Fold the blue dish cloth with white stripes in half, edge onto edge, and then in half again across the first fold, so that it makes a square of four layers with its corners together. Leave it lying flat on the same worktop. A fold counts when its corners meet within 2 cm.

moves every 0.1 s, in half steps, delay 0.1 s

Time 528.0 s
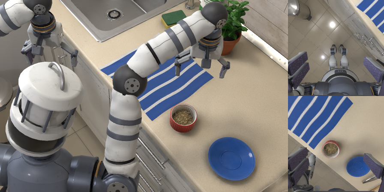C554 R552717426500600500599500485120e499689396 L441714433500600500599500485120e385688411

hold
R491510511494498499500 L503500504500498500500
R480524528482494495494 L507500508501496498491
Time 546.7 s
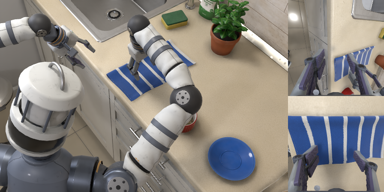C554 R511751459515597517580478555083e538708395 L460744466547585524566448555054e370705426

R448500420533504470500e512490475 L565542474486500492500e539520520
R451504424536504469500e495486488 L565542474487500490500e538524519
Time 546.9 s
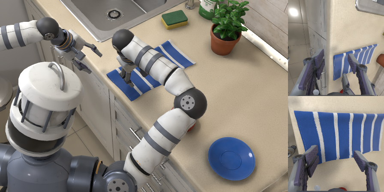C554 R506750451525592529578463551083e540706390 L466748464548585520564450558057e374706428

R456526436533504470500e477480503 L556538479490500490500e530522517
R464548450529504473503e462478518 L544528483494500490503e521516512
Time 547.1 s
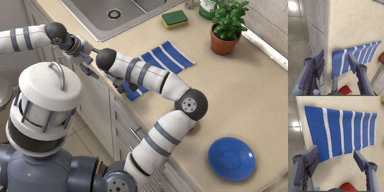C554 R500752442538582543572445541083e539703389 L474754461552584516562450560057e380710430

R476556466522502478500e459486528 L529518489496500491500
R485550478513500485500e465494529 L517512494497500494500
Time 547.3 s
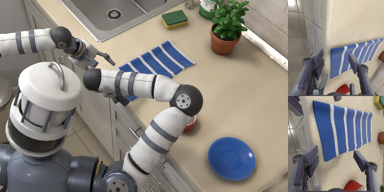C554 R498756439544575548568437536083e537702390 L477755460554583515561450561060e381710431

R493528487507500492500 L509504496
hold
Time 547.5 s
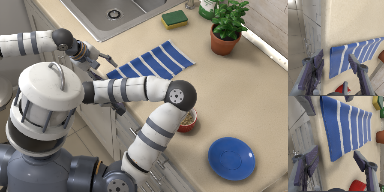C554 R496761437548571552565432533086e533701393 L478756459555582514560449561060e382711432

hold
hold
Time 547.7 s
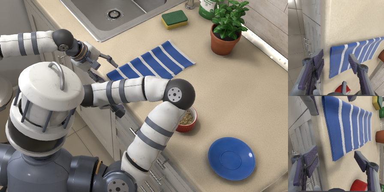C554 R496761437548570552565431533086e532701394 L478756459555582514560449561060e382711432

hold
hold
R501518498498500499497 L501518503500500500503
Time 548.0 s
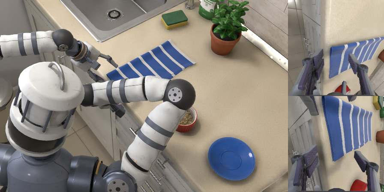C554 R496761437548571552565432533086e532701394 L478756459555582514560449561060e382711432

R499534497 L500536504
R499542497500500500500 L500544504
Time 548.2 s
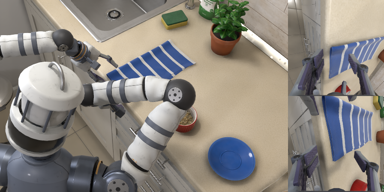C554 R497763437549571551565432533086e531702395 L478759459555582514560449561060e382713432

R499538497 L498538503
R501528498 L497530501
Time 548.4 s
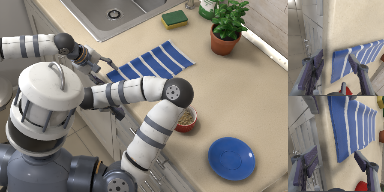C554 R496768437549571551565431533086e531703397 L478763460555582514560449561063e382714433

R500518500 L500520500
R500510500 L500510500
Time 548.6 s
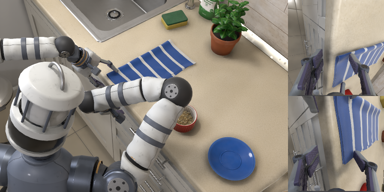C554 R497770436548571552565431533083e530703398 L478765460556582514560449561063e382714433

hold
hold
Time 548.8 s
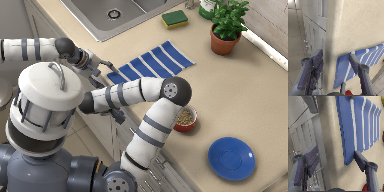C554 R496771436549570552565431533084e530704398 L478766460556582514560449561063e381714433

hold
R489504491 L492504493
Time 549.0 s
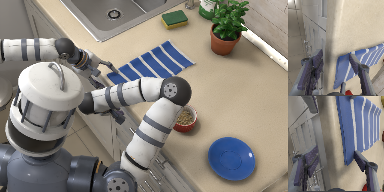C554 R497771436549570552565431533084e530704398 L478766460556582514560449561063e381714433

R479504484e481500513 L482506487
R472504480 L475506484e476500498
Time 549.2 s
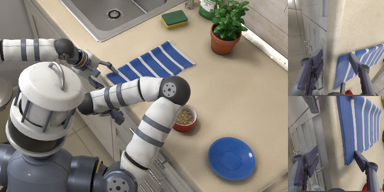C554 R495771435549570552564431533084e529703398 L478766459556582514560448561063e381714433

R472506480 L476506482e474500497
R472504480 L478506483e479500497
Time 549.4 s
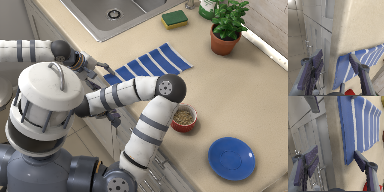C554 R492771433549570552564431533084e527703400 L475766457556581515560448561063e378714433

R474502481497500501496 L479504484
R487490490 L491494492
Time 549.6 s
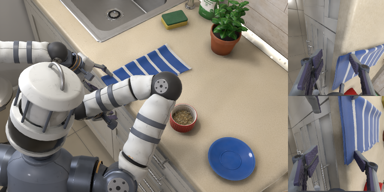C554 R489771431549570552564431533084e522702402 L472766455556581515560448561063e374713432

R505478503 L510486506497500501519
R530472519499502502478 L543490526
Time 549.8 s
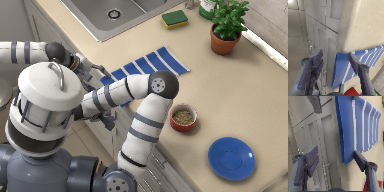C554 R489770431549570552564431533083e522701401 L472766455556582514560448561063e374713432

R543474529499500502460 L560502541499500502492
R530478517500500500473 L537498528
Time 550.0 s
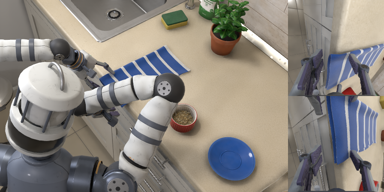C554 R492767433549571551565431533057e525701399 L477765458556582513560449562063e378713432

R504480497502500501477 L498484503502500501490
R486478488 L470474488501500498490
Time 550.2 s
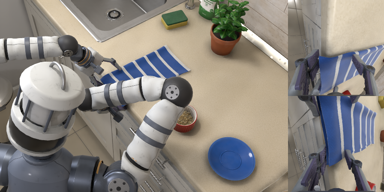C554 R495765434548572551565432534039e530701396 L480765461555582513561450562083e384715433

R488478489501500498468 L471478486501500498460
R491484491501500498500 L477486487500500500460e471496495
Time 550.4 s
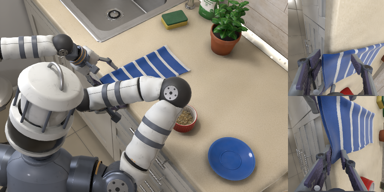C554 R493762432547572551566432534010e529699394 L476761459556582514560449561053e379712432

R491488491 L479488488500500500460
R493492492 L486494492500500500460
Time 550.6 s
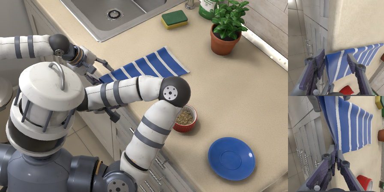C554 R492761432548571551565432533003e528699394 L474760458556582514560449561056e378712432

L495498497500500500460
R500500500 L500502500499500502460
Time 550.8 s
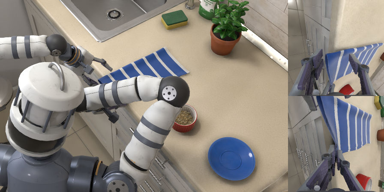C554 R492760431548571552565432533003e528698394 L473760457556582514560448561041e376712431

L500500500499500502460
hold
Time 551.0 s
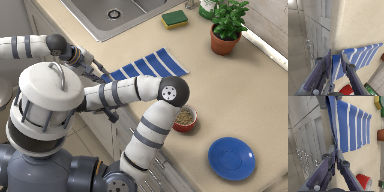C554 R492760431548571551565432533003e528698394 L473760457555582514560449561024e376712431

L500500500
hold
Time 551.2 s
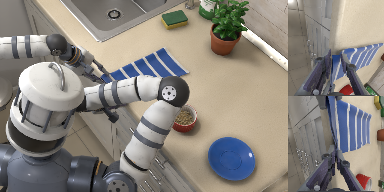C554 R492760431548571551565432533003e528698394 L473760457555582514560449561015e376712431

hold
hold
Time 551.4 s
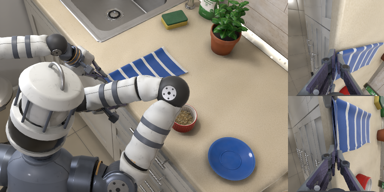C554 R492760431548571551565432533003e528698394 L473760457555582514560449561003e376712431

hold
R492490493495500504500e505502498 L491490492498500503500
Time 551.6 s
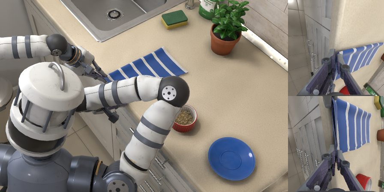C554 R492760431548571551565432533003e528698394 L473760457555582514560449561003e376712431

R484478484491500511500e512500491 L482478483496500507500
R473464471485500519500 L469462469494500510500
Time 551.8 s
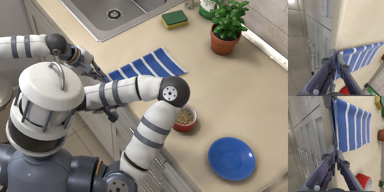C554 R490758430545574549567435535003e529698393 L471758456554583513561451562003e375711430

R465452464483498522500e518498485 L461454460493502512500
R460446461482498524500e516504493 L456446457492502514500
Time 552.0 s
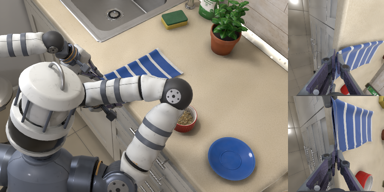C554 R487753426539580545572443539003e530697391 L468753452551585511563454563003e373707428

R463448463483498522500e508502493 L456446459493502512500
R469456469485498519500 L463454463494502510500
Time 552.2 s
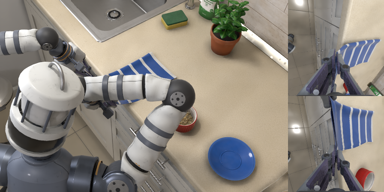C554 R483749423534584542575449542003e531698391 L464749448548587510565457563003e372706427

R475462475489500515500 L471464470493500508500
R486478485493500508500 L482478483
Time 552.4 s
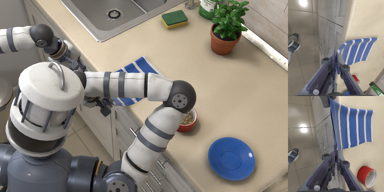C554 R481745420528588538578456545003e531697390 L461744445546589508566460564003e370703425

hold
hold
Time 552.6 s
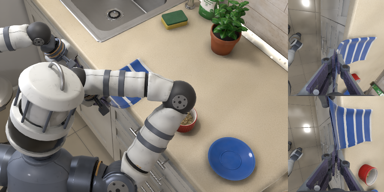C554 R479743419526589537579458546003e531696389 L459743443544589507566462564003e369702423

hold
hold
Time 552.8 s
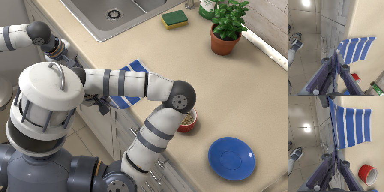C554 R479743419526589536579458546003e531696389 L459743444544589507566462564003e369702423

R514490512497500505500 L515490511499502502500
R533480528494500510500 L532480525498502503500
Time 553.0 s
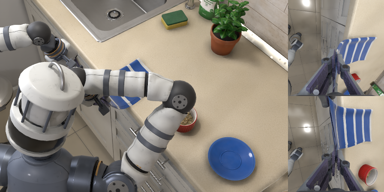C554 R480742419525590536579459546003e532697388 L460742444544589506567462564003e370702424

R552476538489500515500 L550478537499500506500
R560478545489498515500 L558480544e581502511
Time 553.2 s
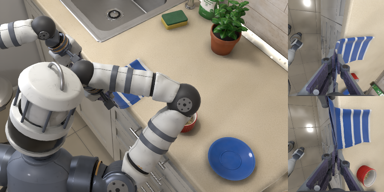C554 R484740422522592533580464547003e535698388 L463740447543590505568464564003e373702424

R562484549490498513500 L561484546e584508510
R566490551492500509500 L562490549502500501500e587512505
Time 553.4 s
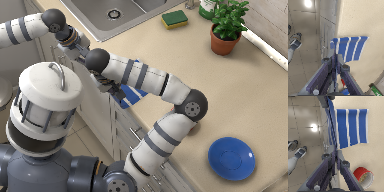C554 R490738427516594529582471549003e540702387 L469738451541591505568466565003e382702425

R566498551492500509500 L562498549e590516500
R564508550492500509500 L563508547504498500500e584524497
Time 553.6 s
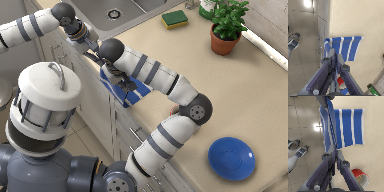C554 R498737433511596525583477551003e545707386 L477737457540591504569467564003e396704426

R559524547493500508500 L558524544506498497500
R553536541495500504500 L553538541508498498500
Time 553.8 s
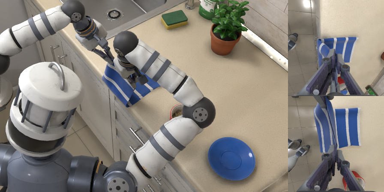C554 R503738437508597523584481551003e546709386 L482738461540591505569466564003e401705426

R546544537495500504500 L547548538508498498500
R543546533495500504500e518536505 L545548534509498496500
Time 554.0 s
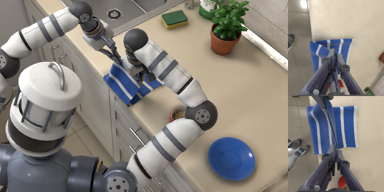C554 R508743441507598521584483552003e548713386 L487743465541591507568464564003e407709426

R541544530496500503500 L541546530507498495500
R537542528497500501500 L537546528507498495500
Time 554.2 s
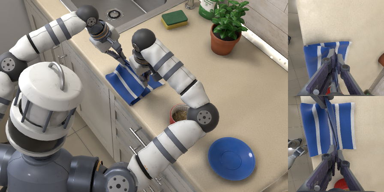C554 R514748445505598518584486552003e551718387 L492749469542590510567461563003e414714426

R532540525497500501500 L534544526508498493500
R528538523497500501500 L530540524508498493500
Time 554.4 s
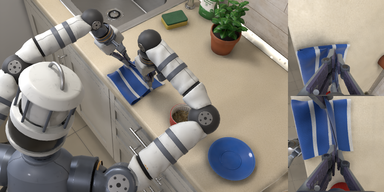C554 R516751447504598517584487552003e551719387 L495752471543589512567459563003e415715426

R527534522 L527534522508498493500
R526530519 L526524519508498493500
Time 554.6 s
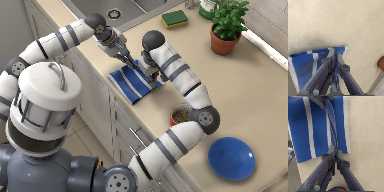C554 R520756450504599516584488552003e552721387 L498757473546588515565456562003e418719426

R520524514500500500500 L519516515506498494500
R513516510500500500512 L513508510505500496511
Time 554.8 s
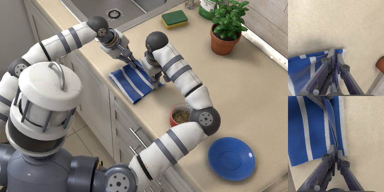C554 R522759452504599516584488552003e553723387 L501758475547586517564453561003e419721426

R506508506 L506504506
L503500502501500498500
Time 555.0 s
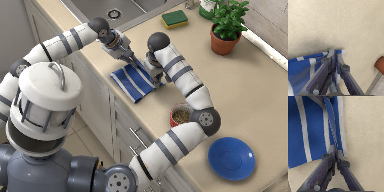C554 R523760452504599516584488552003e553723387 L501759476548586518563452561003e420721426

hold
L500500500
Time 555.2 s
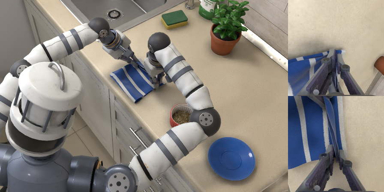C554 R523760452504599516584488552015e553723387 L501759476549586518563452561013e420721426

hold
hold
